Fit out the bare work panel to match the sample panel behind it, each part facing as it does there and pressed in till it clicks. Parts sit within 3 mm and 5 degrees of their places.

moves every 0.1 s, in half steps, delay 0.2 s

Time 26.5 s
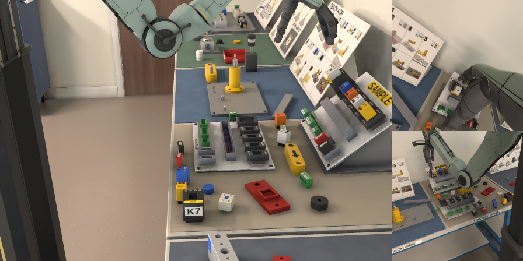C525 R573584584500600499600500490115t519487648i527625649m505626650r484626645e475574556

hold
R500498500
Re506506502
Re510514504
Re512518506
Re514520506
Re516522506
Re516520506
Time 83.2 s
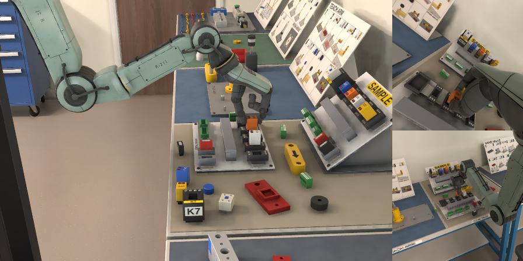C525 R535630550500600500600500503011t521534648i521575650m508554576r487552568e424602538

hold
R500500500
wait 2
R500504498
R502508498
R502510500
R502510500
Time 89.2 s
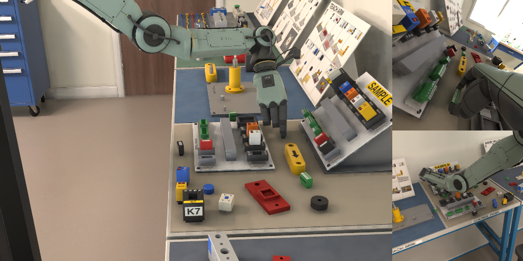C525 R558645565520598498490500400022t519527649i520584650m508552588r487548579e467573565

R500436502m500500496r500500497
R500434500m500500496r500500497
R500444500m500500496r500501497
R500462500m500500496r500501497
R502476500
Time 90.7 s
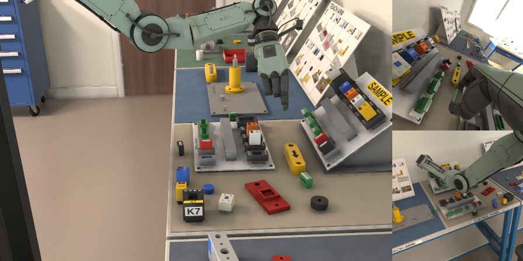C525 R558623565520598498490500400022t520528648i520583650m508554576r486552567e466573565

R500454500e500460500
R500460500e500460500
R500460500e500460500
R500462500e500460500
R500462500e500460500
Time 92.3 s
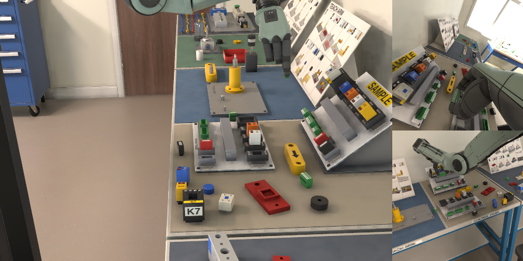C525 R558600565520598498490500400022t520528648i520583650m508554576r486552567e466549565

R460504496500470500500
R454506496500460500500
R452506494500452498500
R454508494500444498500
R456510494498438500500
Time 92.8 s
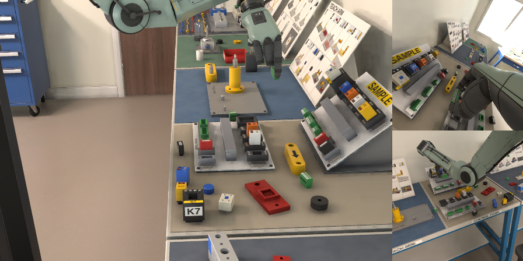C525 R549601565519598503512500401022t520528648i520583650m508554576r486552567e452561560

R460512494498436500500
R462512494500436500500
R462512494502436500500
R464512494502436500500
R466512494500436498500
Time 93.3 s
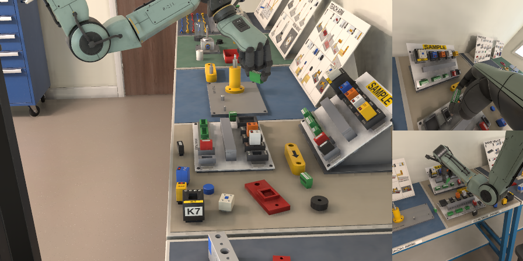C525 R538603564515598512565500424022t520528648i520583650m508554576r486552567e428574548

R468512494500436498500
R470514496500438500500
R472514496502440500500
R472516496502438500500
R472516498500438500500
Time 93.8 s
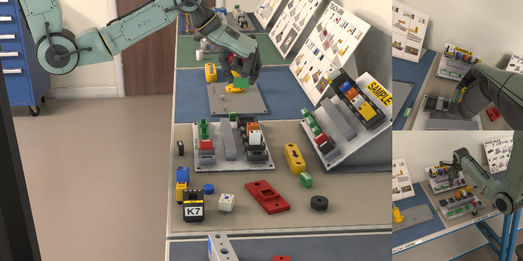C525 R528607563505598518597499476022t520528648i520583650m508554576r486552567e413578540

R472516498500440502500
R472518498502438502500
R472518498502436502500
R472520498500436502500
R474522498500436502500
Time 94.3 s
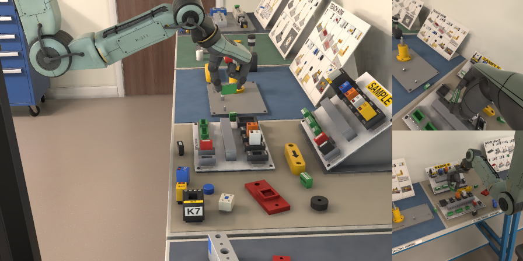C525 R519611563494598518594499535022t520528648i520583650m508554576r486552567e412578537

R474526500500434502500
R474526500500434502500
R472530498500434502500
R474534498498436504500
R476542498498438504500
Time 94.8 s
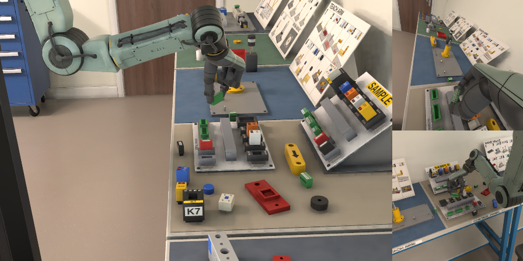C525 R511618563485598511556499583022t520528648i520583650m508554576r486552567e422576535

R476548500500442502500
R480548500500454502500
R488544500498472502500
R494534500500486500500
R496522500500494500500
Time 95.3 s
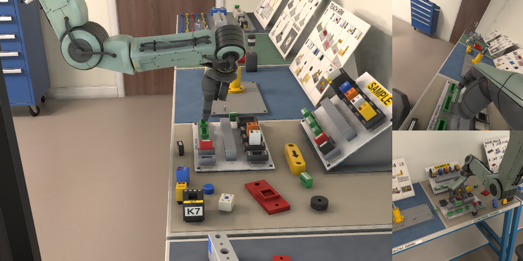C525 R503630562481598501503500600022t520528648i520583650m508554576r486552567e433573535

R498512500
R500506500
R502504500
hold
R500500500
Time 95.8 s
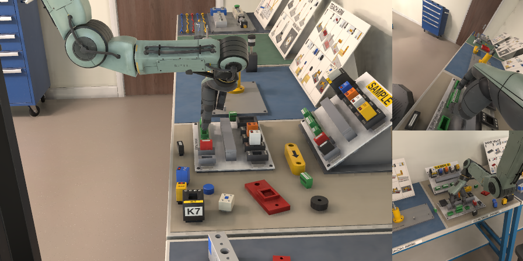C525 R502636562480598499497500600022t520528648i520583650m508554576r486552567e435573535

hold
hold
R498502500500500498500
R498506502498500496500
R500508502
R500508502
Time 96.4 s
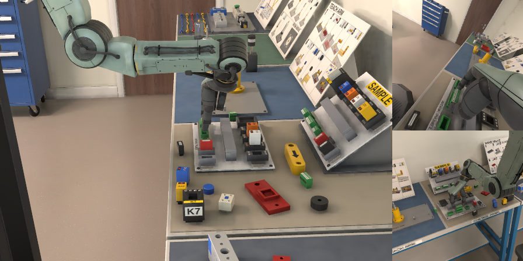C525 R502636562481598499497500600022t520528648i520583650m508554576r486552567e435573535

R500512500
R500516500
R500522500
R500532500
R498532500
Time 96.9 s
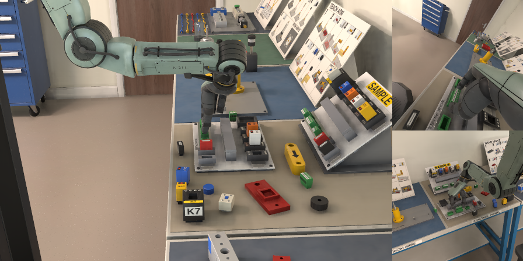C525 R502639562482598499497501600021t520529648i520583650m508554576r486552567e434573535

R498524498
hold
hold
R498516498
R498506498
R498502498
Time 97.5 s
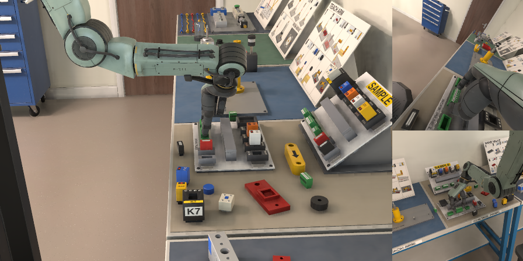C525 R502640563482598499497501600022t521528648i520583649m508554576r486552567e435572535

R498502498
hold
hold
Rt501521495i503479494
R500500500t501506499i501494499
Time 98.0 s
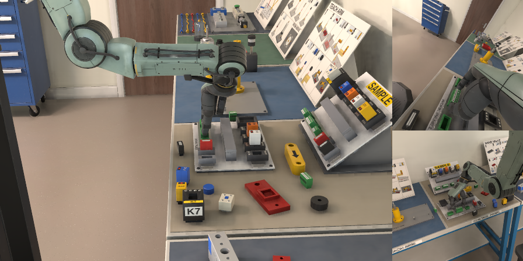C525 R502640563482598499497501600022t520528648i520583649m508554576r486552567e434573535

Rt500499500i500501500
R500496498
R500486498
R496476496500500498500t500499500i500499500
R480464480502496490500t500497500i500502500
R462460460502490478500t500495500i500504500m500499504r500498504
R444476440502486468500m500498508r500499506
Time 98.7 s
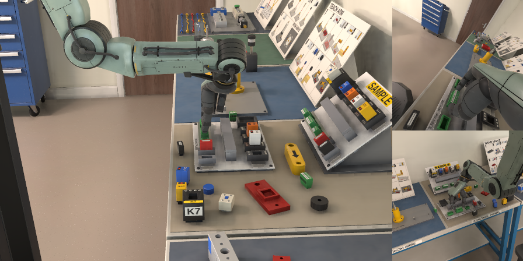C525 R502637562483598498497501600025t520526648i520586650m508554576r486552567e433573535

R431500428504484462500m500498509r501499506
R436528430506484462500t499499500m500500507r501499506
R448546442504486468500m500501505r500498505
R468548466502490482500m500501504r500498504
R488542486r500499503
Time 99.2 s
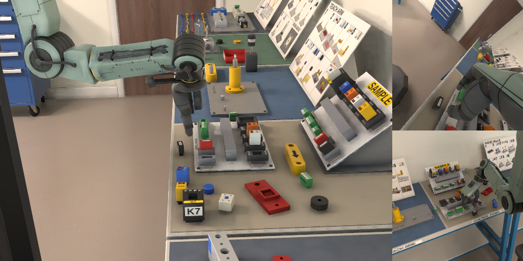C525 R489634546513599503485499599031t520521648i520590650m508552586r487550575e408579534

R498530496m500500501
R500518500498500500500
R498508500
R498506500
hold
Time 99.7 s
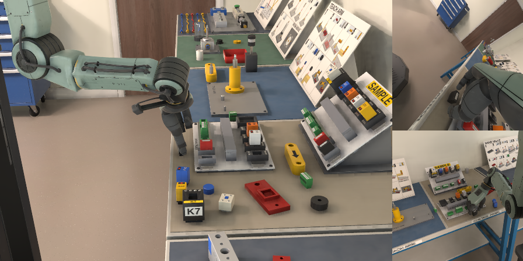C525 R485643542521598505480500598032t519521648i520590650m508553589r487548580e403579535

hold
hold
R500502500t500503500i500497500
Rt500506500i500494500
Rt500509500i500491500
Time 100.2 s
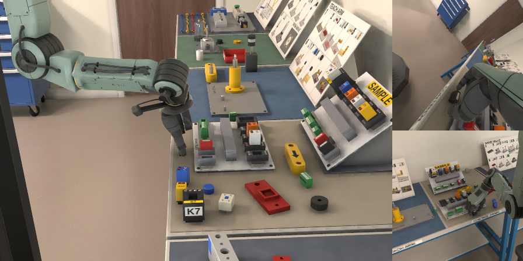C525 R485644542521598504480500598032t519521648i520590650m508553589r487548580e403579535

Rt500510500i501490500
Rt500509500i501490500
Rt500507500i500495500
Rt500502499i500495498
Rt501513496i502484495m500500497r500500497
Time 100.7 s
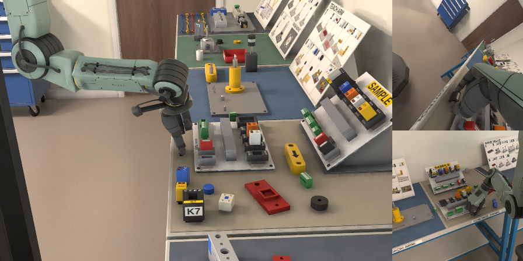C525 R485644542521598504480500598016t519532648i520580650m508553589r487548580e403579535

R500502502t503524492i505474491m500500496r500500496
R500498502t503528491i504473490
R500486500500502500500t503529491i504472490m500500496r500500496
R500472498500504500500m500500496
R506454492500520500500m500500496r500500497
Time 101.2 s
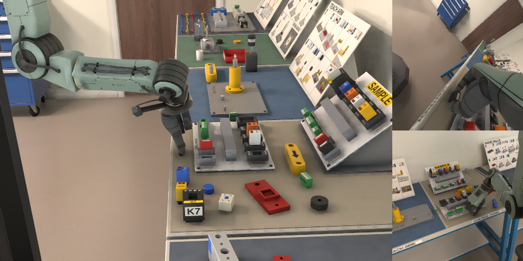C525 R485644542521598504480500598013t519533648i521577649m508553586r487548576e403579535

R512442488500538500500m500500496r500501497
R516448482500550500500
R520462478500560500500m500500497r500501497
R522474476500564500500m500501497r500501497
R524482476500564498500
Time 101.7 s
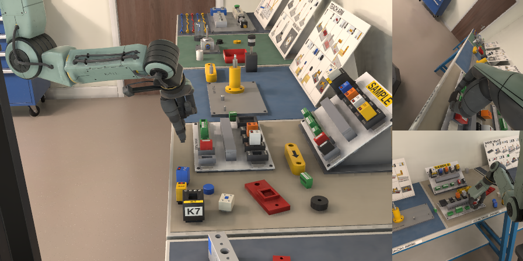C525 R488632539522598498506500600013t519533648i520577650m508553579r487549571e398579537

R524488478500564498500
R524492478500564498500m500500499r500502499
R526494476498566498500
R524498476498564498500
R524502478500562498500
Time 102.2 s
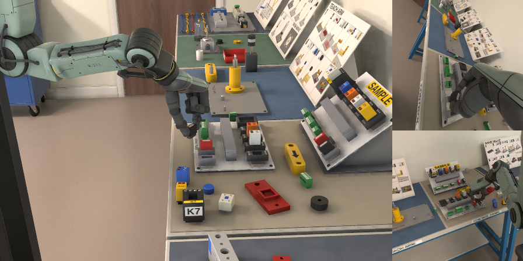C525 R494627532517598487563500578014t519533648i520577650m508554576r487551568e389579540

R524506478500560498500
R522512480498556498500
R522518480498554498500
R518520484498544500500
R512522490498530500500
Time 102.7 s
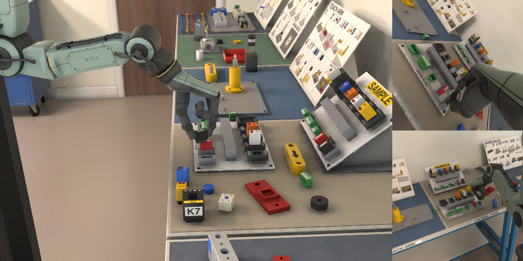C525 R501628525506598480596500529014t519533648i520577650m508554576r487552567e386578539

R506522494498516498500
R502516496498508498500
R500512498
R500506500
R500504500
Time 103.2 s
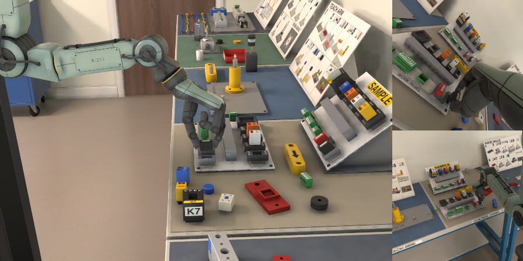C525 R504633522501598478600500503014t519533648i520577650m508554576r487552567e387579538

hold
hold
R502504502500502500500
R502508502500504502500
R502510500
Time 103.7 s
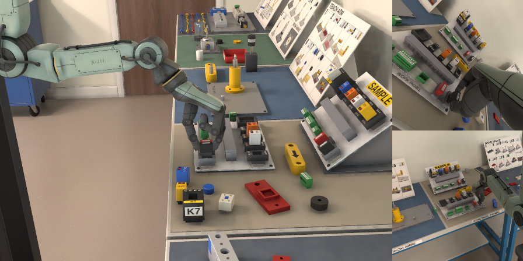C525 R504634522501598478600499503014t519533648i520577650m508554576r487552567e387579538

R502510500t505529490
R500514500
R500518500
R500522500
R500524502
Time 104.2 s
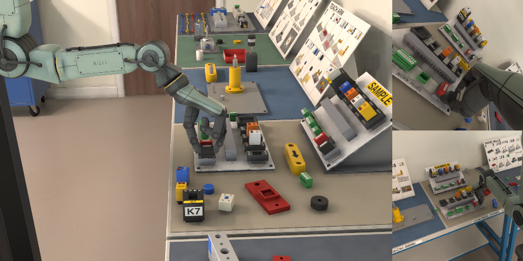C525 R504637522500598478600500501014t519533648i520577650m508554576r487552567e388579538

hold
Rt503528491
R498510500
R498504502
hold
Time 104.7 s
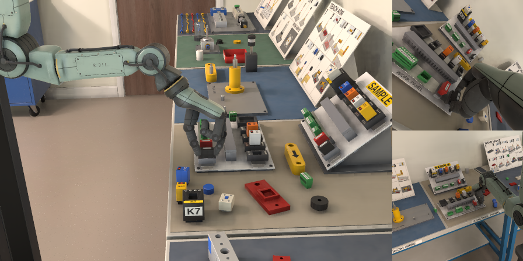C525 R504638522501597478600500501014t519533648i521577650m508554576r487552567e388579538

hold
R498504500t503521494i504478493
R498502500t501507498i501492498
R498500502t500499500i500500499
R498498502i500501500
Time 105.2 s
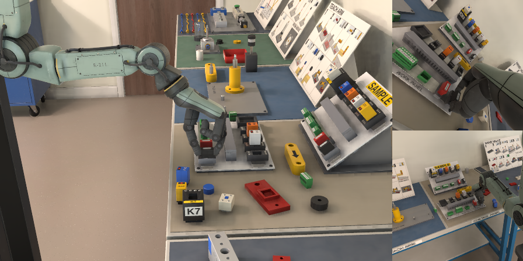C525 R504638522500598478600500501014t519533648i521578650m508554576r487552567e388579538

R498486500t500499500
R500470500
R500452502t500497500i500501500
R500440502t500496500i499504499m500499504r500498503
R500450500i499505500m500499507r500497507
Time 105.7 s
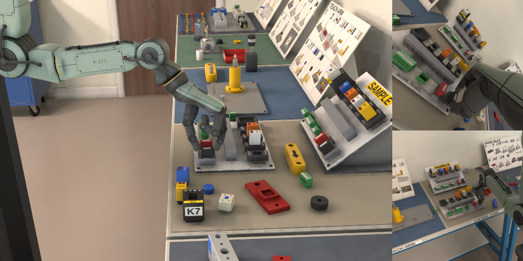C525 R504634522500598478600500502017t519531648i520580650m508554576r487552567e388579538

R500468500t501498501m500500507r500497508
R500484500m500500507r500499507
Rm500500503r500500505
Rm500500503
Rm500500503r500500502
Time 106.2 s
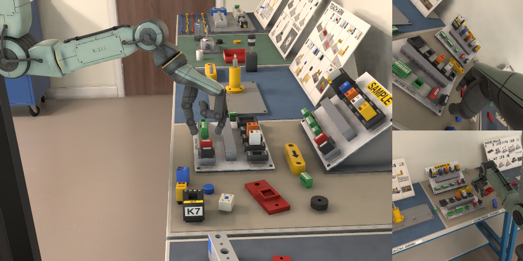C525 R504624523500598478600500502023t519527649i520585650m508553585r487549577e388579538

hold
Rt500496501i501506501m499500506
Rt500484502i500519502m498505526
Rt500471501i506529501m498530551
Rt501470498i507529498m499560552
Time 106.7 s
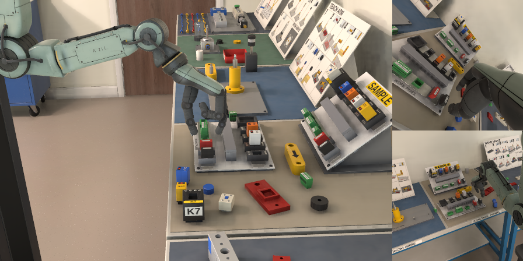C525 R504624523500598478600500502028t519524650i520590651m508552592r487549580e388579538

Rt500477496i508519497m502559530
Rt500488497i506510498m502541508
Rm502519500
Rm500509500
hold
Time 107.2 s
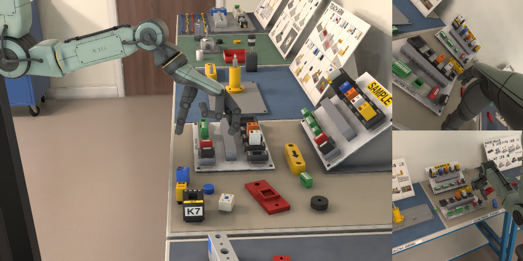C525 R504624523500598478600500502115t519488648i530625649m508620650r487549580e388579538

R500500496t500507501i500495501m500496500
R498498484t500511501i500492501m500492500
R494496466502500500500t500512501i500490500m500489500
R490494436504500500500t500511500i500490500m500490500
R485494414506500500500t500510500i500490500m500490500
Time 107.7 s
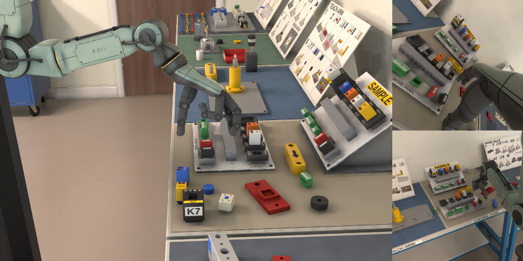C525 R504624520500598478600500502104t520496649i531618650m508619650r487549580e389579538

R485498408508500500500t500510500i500490500m500490500
R485502408510500500500t500511500i500490500m500489500
R485504408510500500500t500505500i500490500m500489500
R485510406510500500500t500503500i500495500m500495500
R485514402512500500500t500503500i500496500m500496500
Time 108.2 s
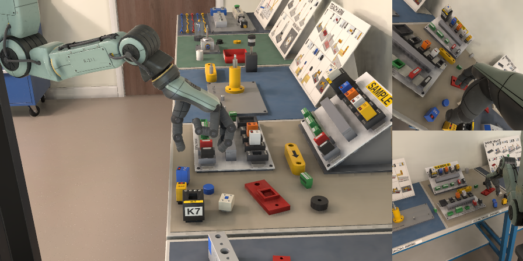C525 R500623497501599487600499502070t520513649i531601650m508602650r487549580e393579539

R485530402512498502500
R485550406512498502500t500499500i500499500m500499500
R490554436508500500500t500501500i500499500m500499500
R494548474t500508499i500496499m500496499r500500499
R498534496t499500500i500499500m500499500
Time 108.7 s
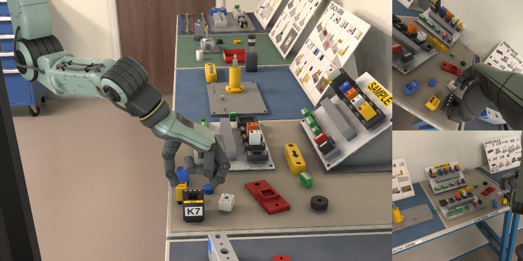C525 R496632471501600499600499504063t520515649i531596650m508596650r487549580e406579529

R500522502t500499500i500501500r500500501
R500512502r500500501
R500508500m500501500
hold
R500502500
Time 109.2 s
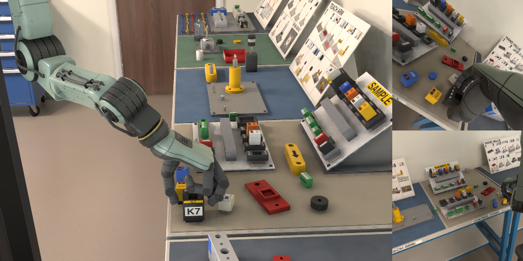C525 R496639470501600499600499503060t519516649i531596650m508595650r487549580e407578527

hold
hold
R500500498t500501500i500499500m500499500
R500502496t500504500i500496500m500496500
Rt500508500i500492500m500493500
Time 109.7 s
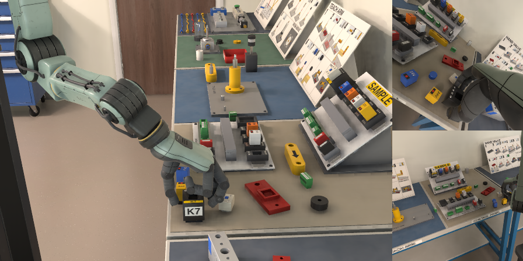C525 R496640470501600499600499503060t519516649i531596650m508596650r487549580e407578527

Rt500510500i500490500m500490500
R500500500t500511500i500490500m500490500
Rt500507499i500496499m500496499r500500499
Rt502521495i499491498m500491497r500500496
R500498500t503534489i498484496m499485494
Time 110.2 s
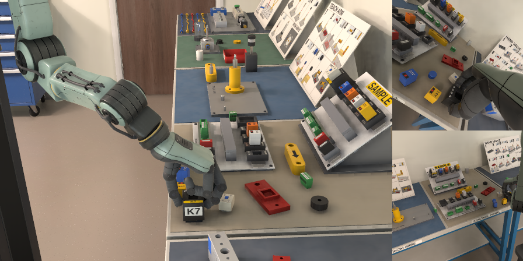C525 R496640469501600499600499503042t519525649i531586650m508586650r487549580e407578527

R500486500t504536488i498483496m499484494r500500496
R500470502t503537488i498479495m499480493r500500497
R504444508500504500500r500500497
R508424522500510500500t503536488m500481493r500501497
R518432552500520500500t503534489i498482495m500483494r500501497
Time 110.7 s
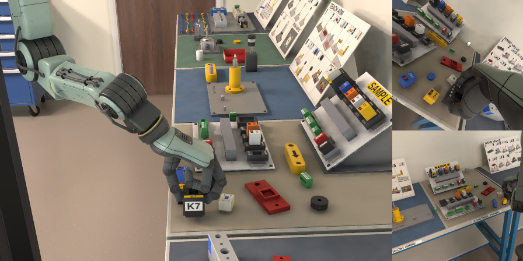C525 R496636470501600499600499503039t520528648i531585650m508585650r487549574e407578527

R529450580502532500500t503530491i498484496m500485495r500501497
R531468588502534500500t502528492i498485496m499486495r500501497
R531478584500534500500t502527493i498486497m499486496r500501497
R531484580500534500500t502526493m499487496r500501498
R531488576502532498500t502525493r500501499
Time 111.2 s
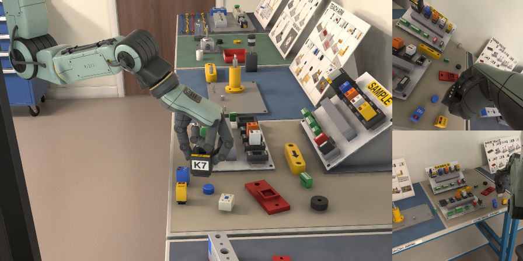C525 R502621487500600499597500478039t519527649i531585650m508585650r487550569e401579535

R529490578502532498500i499487497
R529492578502532500500i499486497
R529494580502532500500t502527492i499485496
R529496580502532498500
R531496582502532500500
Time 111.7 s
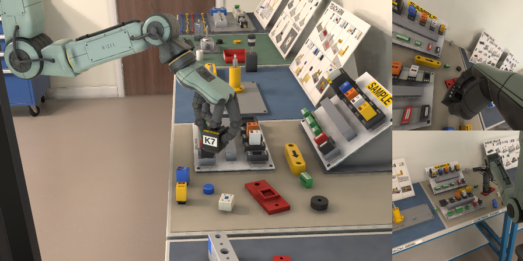C525 R510619509500600499585499448039t519527648i531585650m508585650r487552567e398579537

R533496586502534500500t503529492i498485496m500485495
R535500592502538500500t503530491
R537502600502540500500
R539502606502542502500
R541504606502544502500
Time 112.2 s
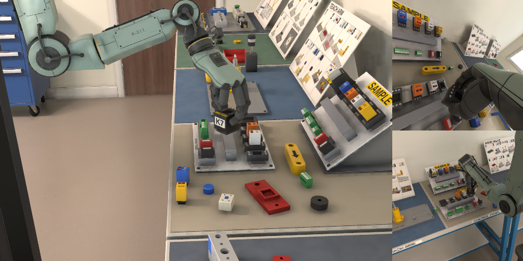C525 R519618533501600499563499422039t519527648i530585650m509585650r487552567e410579538

R539508600502542500500
R535512592502538500500
R531514586502536502500
R527516576502532502500
R524518566502526500500
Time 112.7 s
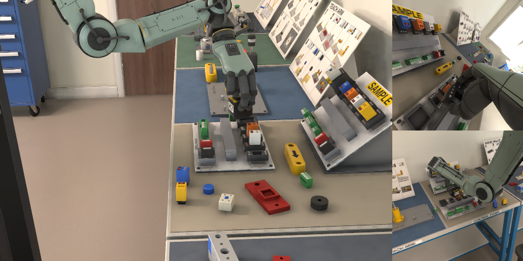C525 R528621561500600499527499404039t519527648i530585650m509585650r487552567e434572552

R520520556502522500500
R514520542502518500500
R510520528502512500500
R506516512
R502510504t503529492
